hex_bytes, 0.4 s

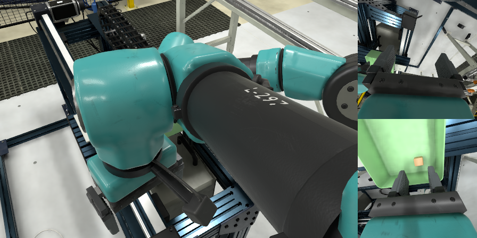R -32 565 618, -13 97 22, 86 0 50, 46. L -54 368 199, 0 100 0, -78 0 -63, 94. Camera 695, 0 72 69, 100 0 0

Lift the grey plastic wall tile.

7B788272EA5B77F82F8775937D690389973AA3C310
